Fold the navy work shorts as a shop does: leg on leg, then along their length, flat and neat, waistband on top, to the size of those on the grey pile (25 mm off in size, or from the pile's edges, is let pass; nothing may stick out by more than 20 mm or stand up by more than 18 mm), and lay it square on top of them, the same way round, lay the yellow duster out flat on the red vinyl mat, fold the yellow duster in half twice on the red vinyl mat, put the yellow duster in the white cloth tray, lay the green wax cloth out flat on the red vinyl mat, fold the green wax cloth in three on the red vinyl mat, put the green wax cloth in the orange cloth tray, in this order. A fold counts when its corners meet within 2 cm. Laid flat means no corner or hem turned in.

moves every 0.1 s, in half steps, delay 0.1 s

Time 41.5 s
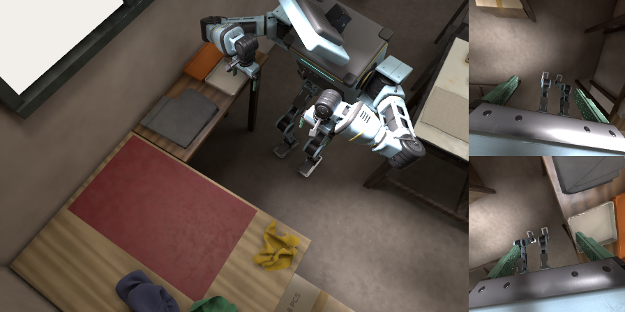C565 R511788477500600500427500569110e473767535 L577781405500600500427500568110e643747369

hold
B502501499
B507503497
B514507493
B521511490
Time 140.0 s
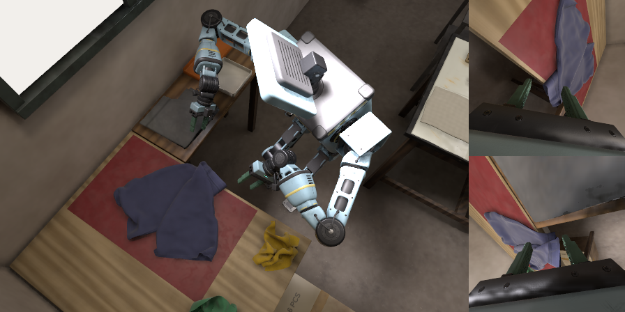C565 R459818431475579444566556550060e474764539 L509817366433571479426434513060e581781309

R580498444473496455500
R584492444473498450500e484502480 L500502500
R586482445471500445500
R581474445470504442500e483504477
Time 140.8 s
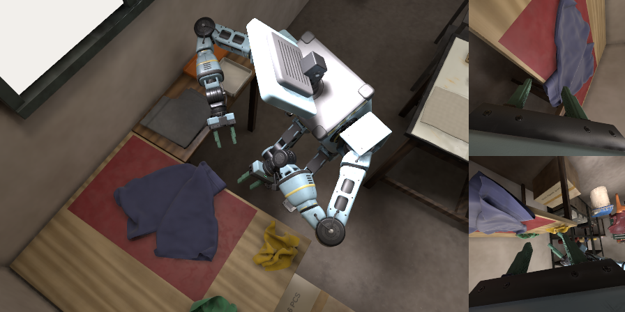C565 R493810408526546415594506532060e468766529 L509817366433571479426434513060e581781309

R528456458478522428500
R513460461480526429500
R497466464483528431500e484510463
R481476469487532433500
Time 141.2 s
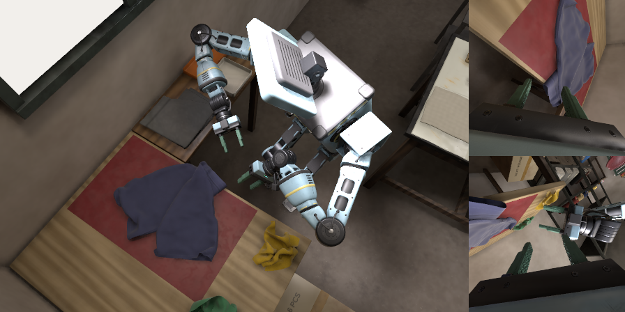C565 R499801399528516405589459519060e464769522 L509817366433571479426434513060e581781309

R469488474491536433500e487512465
R461504480494538437500e489512466
R455516486495538442500e491514467
R453528494498540446500e491516467
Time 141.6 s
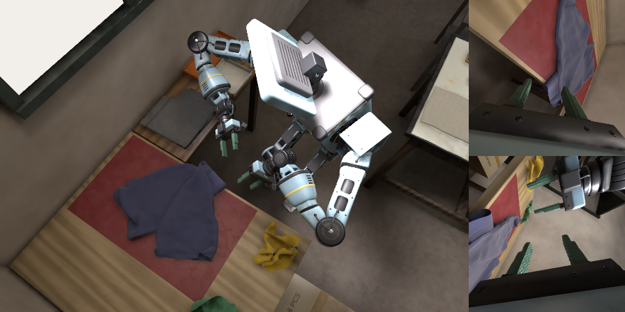C565 R493798393506501400561421503060e461771514 L509817366433571479426434513060e581781309

R452538500501540450500e491514467
R455544507502540455500e494512469
R458548513505540462500e496514470
R462552518508538465500e495514472
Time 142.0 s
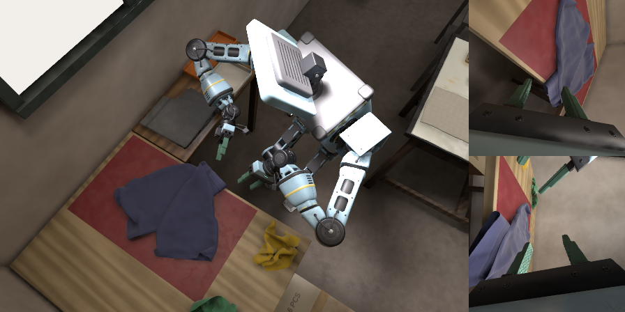C565 R483806393476504403525404490060e460774507 L509817366433571479426434513060e581781309

R467554523508536470500e496514475
R471548527507534474500e498510476
R477546528509530480500e498510478
R483542527509528484500e497510480
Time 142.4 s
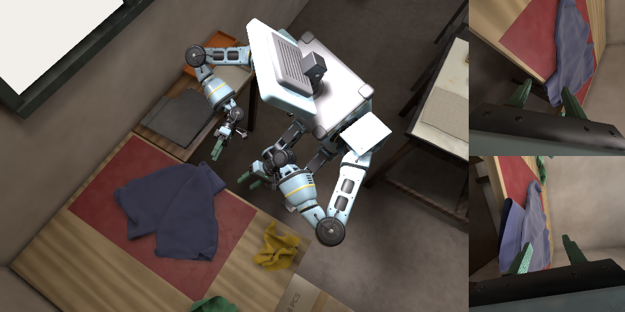C565 R475817397454517413498402482060e459777502 L509817366433571479426434513060e581781309

R486534524508524486500
R490530522506520490500e499506486
R494524519507514492500
R495516513505510496500
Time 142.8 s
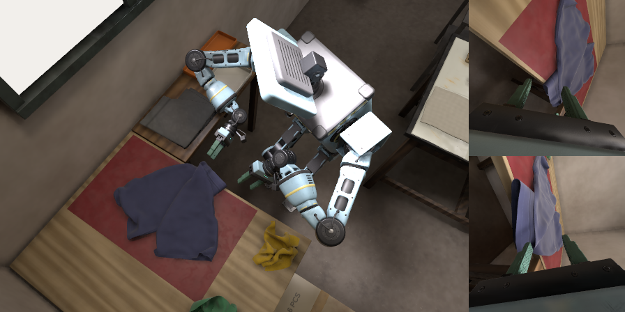C565 R472825403441528424484404478060e459779499 L509817366433571479426434513060e581781309

R496508507502506497500
R498502503
Re498496495
hold
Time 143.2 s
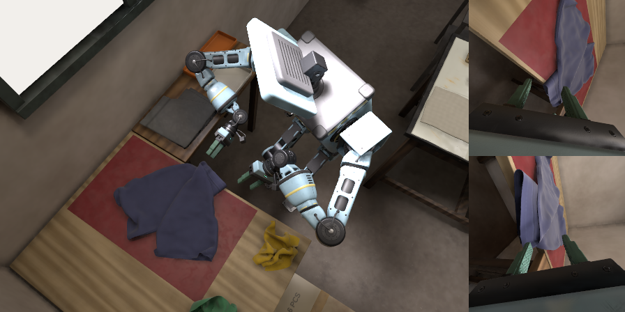C565 R471827405438531428480405476060e459780498 L509817366433571479426434513060e581781309

hold
R502510501500500500509
R504524505500500500526
R504536505
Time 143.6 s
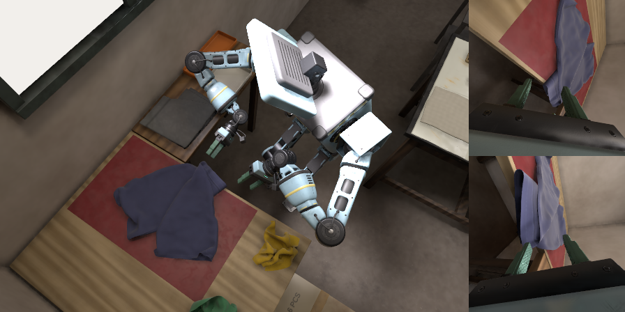C565 R471828405438531428480405476069e459780498 L509817366433571479426434513060e581781309

R501544503500500500520
R495550493
R486548483500500500510
R484540480
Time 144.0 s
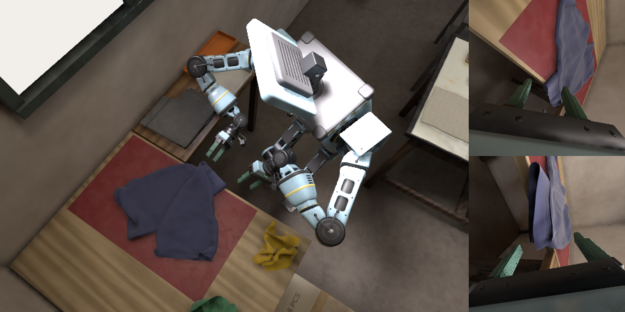C565 R471837405438531428480405476103e460786496 L509817366433571479426434513060e581781309

R487526482
R492514489
hold
hold
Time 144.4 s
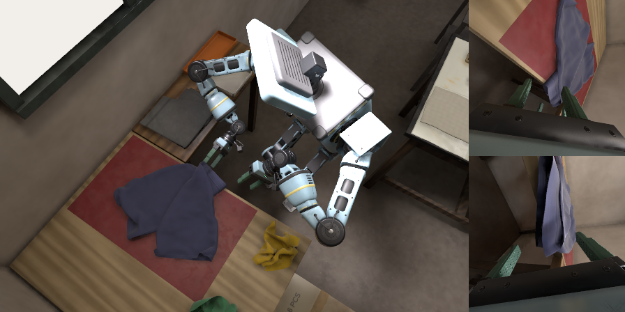C565 R469844401438531428480405477110e461789493 L509817366433571479426434513060e581781309

hold
R496500495
R491500488
R484502480
R480502475
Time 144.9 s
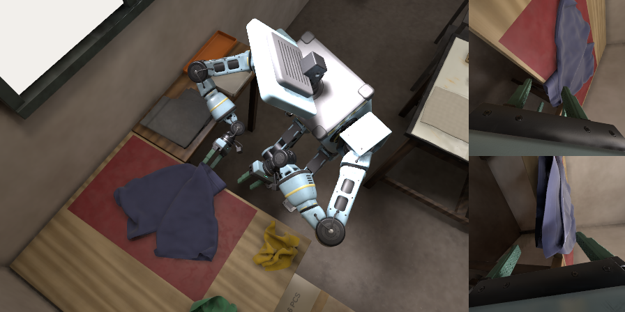C565 R468844400438531428480405476110e461789493 L509817366433571479426434513060e581781309

R476502473
R476502473
R478502474e498494478
R478502474
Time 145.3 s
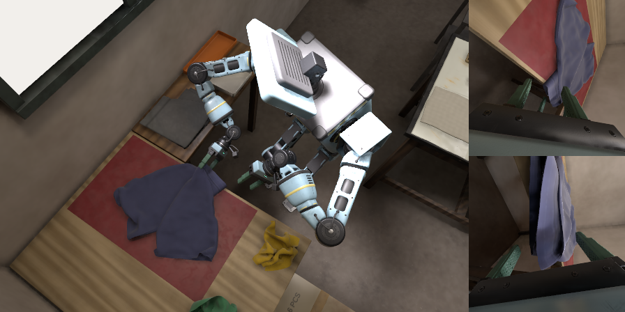C565 R463844394438531428480405477110e460788490 L509817366433571479426434513060e581781309

R479500477
R483494481
R496484495
R506474510
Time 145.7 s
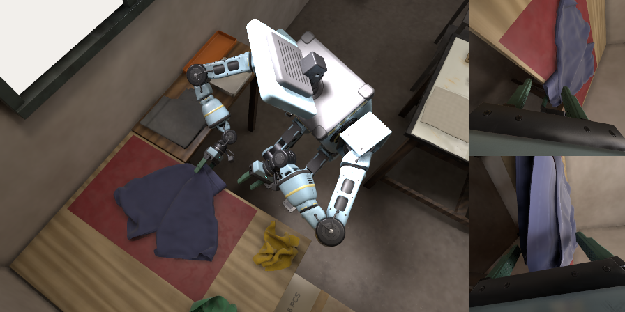C565 R458844389438531428480405476110e460787486 L509817366433571479426434513060e581781309

R511472518
R512474520e497484514
R513474518
R510470515
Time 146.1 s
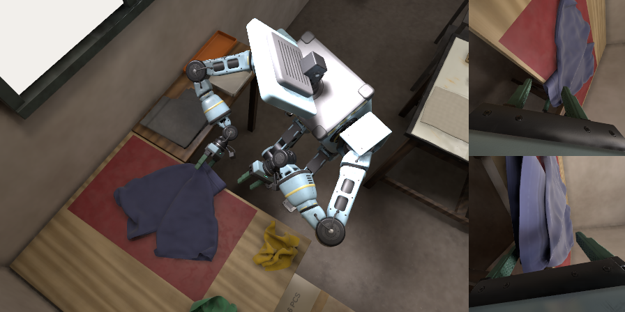C565 R460839392438531428480405476110e459784489 L509817366433571479426434513060e581781309

R507468513
R507468508
R504472505
R503480504
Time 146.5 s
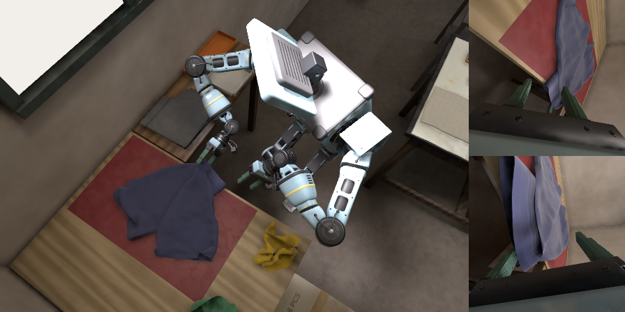C565 R462832395438531428480405476110e458781493 L509817366433571479426434513060e581781309

R501490503
hold
hold
R500506500500500500486
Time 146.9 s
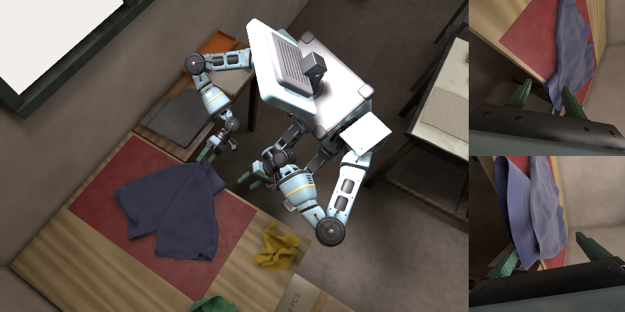C565 R462829396438531428480405476110e458779494 L509817366433571479426434513060e581781309

R502512501500500500473e499502493
R503514504
R503512504500500500480
R504514505
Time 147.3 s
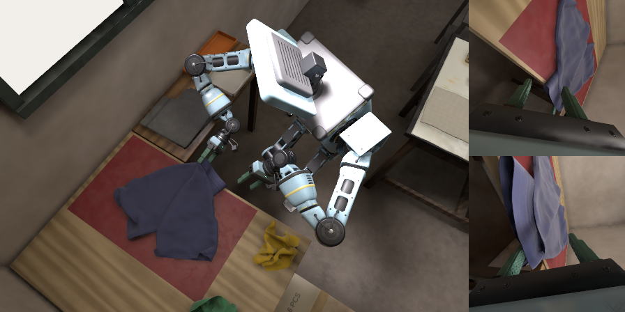C565 R463831396438531428480405476076e458780493 L509817366433571479426434513060e581781309

R505514503500500500486
R503514502
R503514504500500500486
R503514504
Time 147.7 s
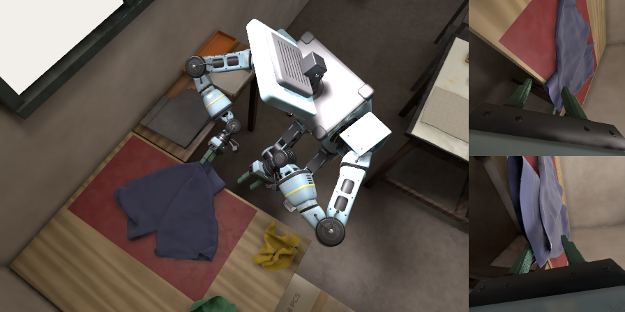C565 R464834397438531428480405476048e459782493 L509817366433571479426434513060e581781309

R503514504500500500486
R503514504
R503514504500500500486
R503512504
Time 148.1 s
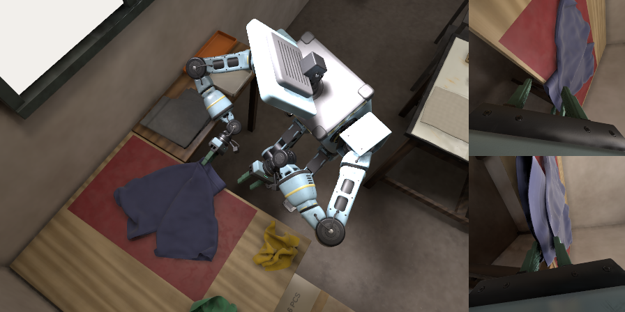C565 R464837398438531428480405476020e459784493 L509817366433571479426434513060e581781309

R503512504500500500493
R503514504500500500493
R503514504e501504494
hold
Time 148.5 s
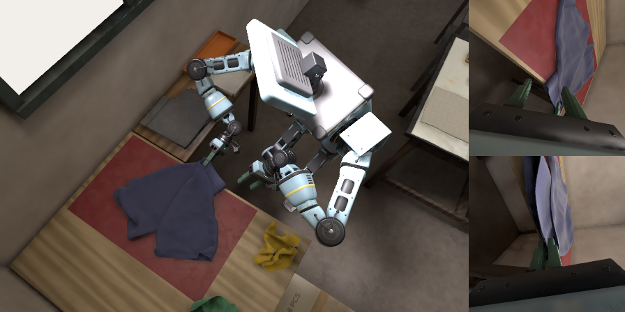C565 R465840398438531428480405477006e460786494 L509817366433571479426434513060e581781309

hold
hold
R503498506503500499500 L495506509503496502505
R506492510505500496500 L492512518507488504503
R507488516508500493500 L486518529510482506500
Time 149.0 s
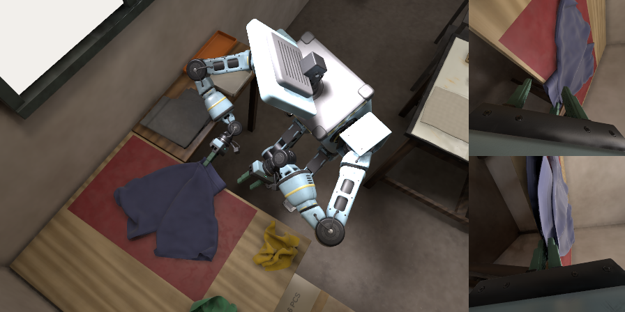C565 R465840399438531428480405476006e460786493 L509817367433571479426433511065e580782309

R508484518509500491500 L482522536513478505500
R510482519509500491500 L480526539515476506500
R512482520511500492500 L480526539514474508503e451524543
R512480520512500491500 L481526542514474508500e447508541
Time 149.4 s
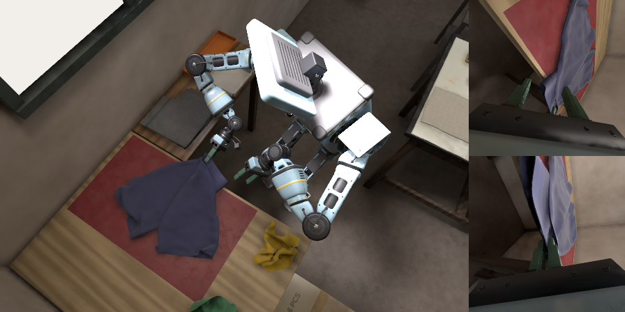C565 R467837403440540430474408470006e459781497 L505822374433570475429430493063e571790317

R510482519510500490500 L480522539514476508500e451504539
R510486515507500492500 L485520531511482504500e464506532
R506488510505500496500 L490514522507486504500e476502523
R502494505504500497500 L494508510505492503500
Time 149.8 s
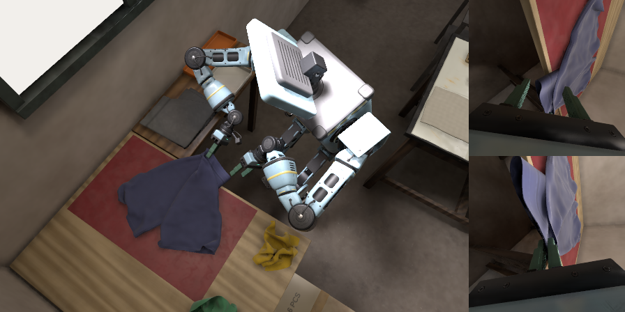C565 R469834407443548433469412463006e458776500 L501827382435570470435428474066e561791325

L498504503
R502500501
hold
hold
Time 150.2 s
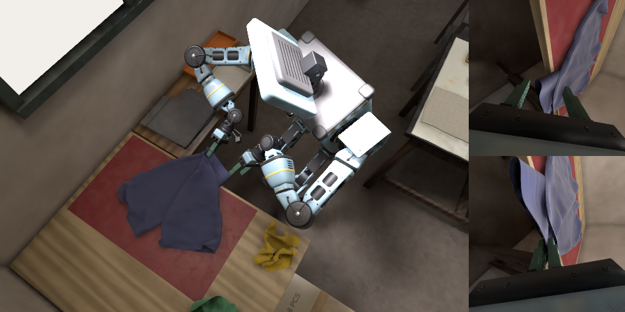C565 R469833407444550434468413462006e458775501 L500828384435569469437428470066e559792327

hold
L495504504500500500503e492494502
L489512508500500500509e484488507
L482518511e480482512
L477524512499498497506e475478516
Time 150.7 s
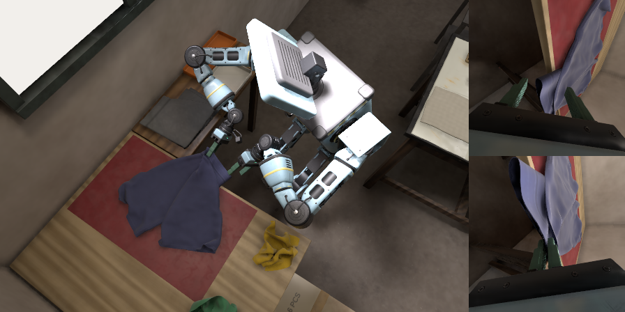C565 R469833407444550434468413462006e458775501 L499830385435569469437428470075e557791328

L474526513e472478521
L474526513501498498507e472476521
L474524513501498498500e472476521
L474522510501498498500e474478522
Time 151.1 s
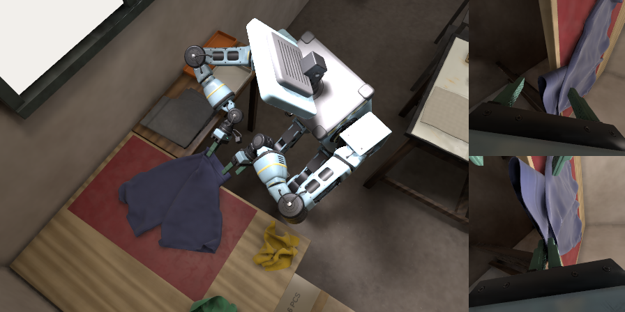C565 R469833407444550434468413462006e458775501 L493836388436570468437429469088e552786332

L471518502
L467514493
L468512487500500500500
L470508481
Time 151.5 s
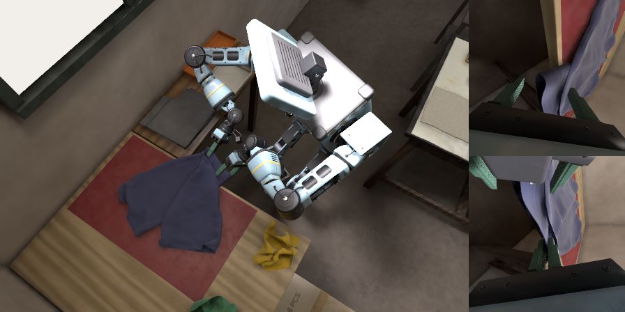C565 R469833407444550434468413462006e458775501 L486840387437571468437429468088e548783335

L472500480
L478490483
L484476488
L487468490
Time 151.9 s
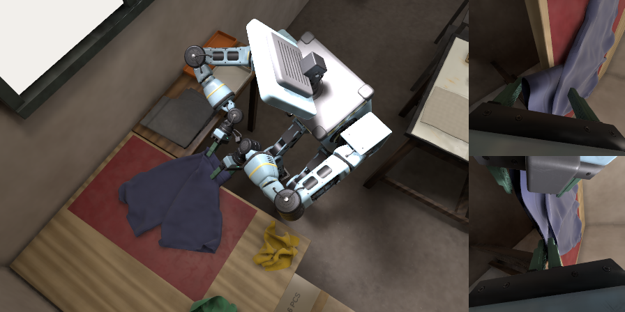C565 R469833407444550434468413462006e458775501 L481839383437571468437429468088e548782334

L491470492
R500500500 L494480494
L497490496
hold
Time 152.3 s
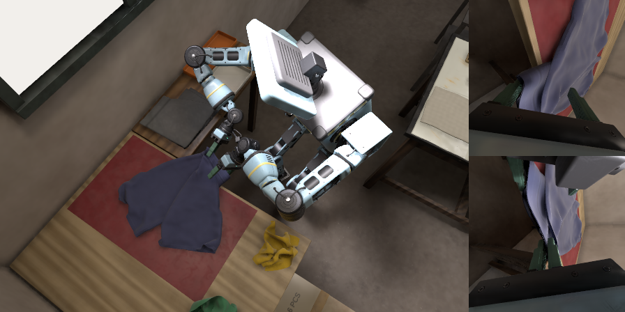C565 R469833407444550434468413462006e458775501 L479833382437571468437429468088e548779333

hold
L503502502500500500488
L507506504500500500475
L509508505e499500502
L507508504500500500485
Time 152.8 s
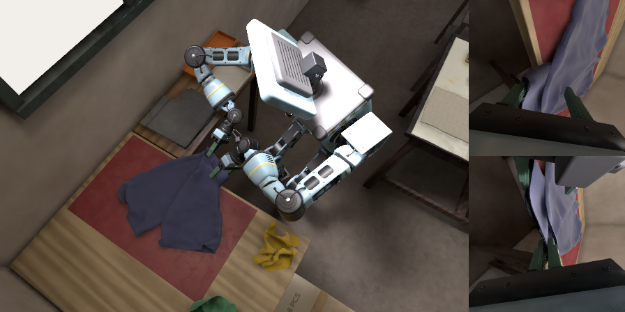C565 R469833407444550434468413462006e458775501 L480834382437571468437429468065e549779333

L507508504
L509510505500500500488
L509510505
L509508505500498500488
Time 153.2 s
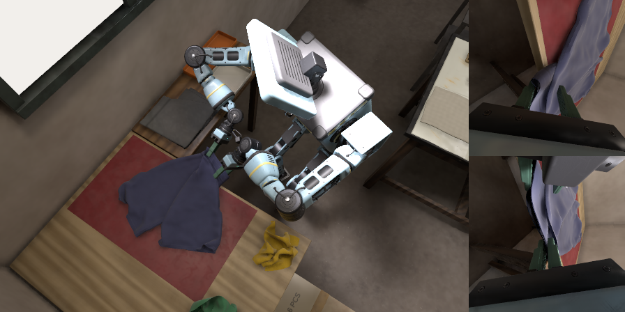C565 R469833407444550434468413462006e458775501 L481836383437571468437429468038e548780333

L507508504
L507508504502500501487
L507510504
L508508502500500500494
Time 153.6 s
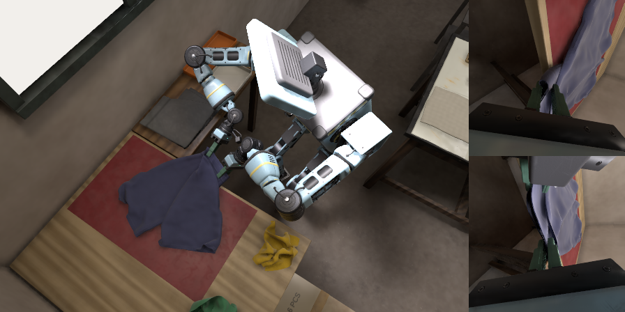C565 R469833407444550434468413462006e458775501 L483837384437571468437429468012e549781333

L510508503500500500494
L509508505
hold
L502502501
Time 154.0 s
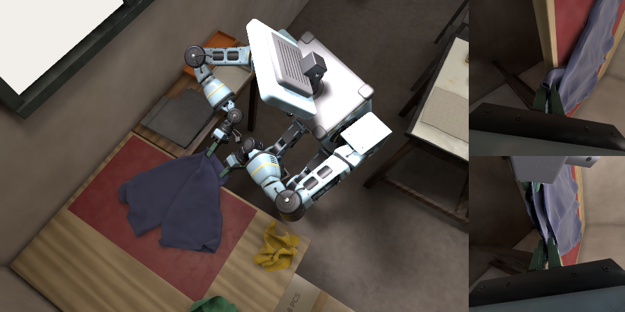C565 R469833407444550434468413462006e458775501 L485839385437571468437429467006e549783333

hold
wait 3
R496486495500502496500 L497482494499498502500
R491470488500502491500 L492462489
R485454482502504488500 L486440481501498503500
